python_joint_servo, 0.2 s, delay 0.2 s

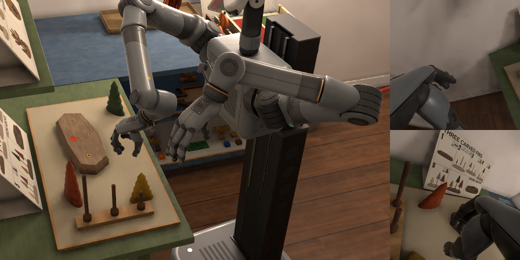R joints 121 33 -105 100 -88 86 -51, 467 13 192, 0 0 -100, 71 -71 0, 32, tips 17 23 123, 26 71 124, 6 71 124, -13 40 67. L joints 67 130 -29 140 109 -75 58, 416 315 417, 0 0 -100, -96 -27 0, 96, tips 17 13 122, 29 -106 123, 6 -107 125, -18 -107 121. Torso joints 627. Camera 964 1304 1297, -40 -70 -59, -89 46 5
right.servo_j([2.118, 0.580, -1.833, 1.739, -1.531, 1.495, -0.884])
right.gripper.move(0.032)
right.move_thumb(0.017, 0.023, 0.123)
right.move_index(0.026, 0.071, 0.124)
right.move_middle(0.006, 0.071, 0.124)
right.move_ring(-0.013, 0.040, 0.067)
left.servo_j([1.165, 2.266, -0.513, 2.438, 1.905, -1.313, 1.018])
left.gripper.move(0.096)
left.move_thumb(0.017, 0.013, 0.122)
left.move_index(0.029, -0.106, 0.123)
left.move_middle(0.006, -0.107, 0.125)
left.move_ring(-0.018, -0.107, 0.121)
torso.move(0.627)

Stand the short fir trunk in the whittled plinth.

right.servo_j([2.078, 0.609, -1.792, 1.855, -1.776, 1.185, -1.278])
right.move_thumb(0.017, 0.022, 0.123)
right.move_middle(0.006, 0.070, 0.124)
right.move_ring(-0.013, 0.040, 0.066)
left.servo_j([1.163, 2.264, -0.512, 2.438, 1.903, -1.314, 1.019])
